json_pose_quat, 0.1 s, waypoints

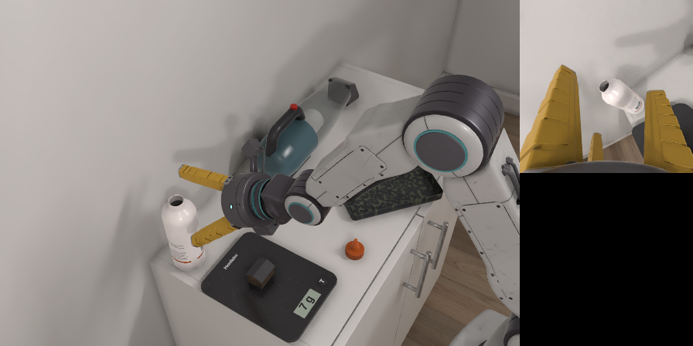R 625 46 1007, 86 7 -50, -18 -88 -43, 101. Camera 133 517 1768, 42 -55 -72, -82 -56 -5
{"arm": {"position": [0.625, 0.046, 1.007], "rotation": [0.147, -0.846, 0.189, -0.477], "gripper": 0.101}}

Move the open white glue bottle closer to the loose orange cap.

{"arm": {"position": [0.636, 0.047, 0.995], "rotation": [0.158, -0.826, 0.186, -0.508]}}
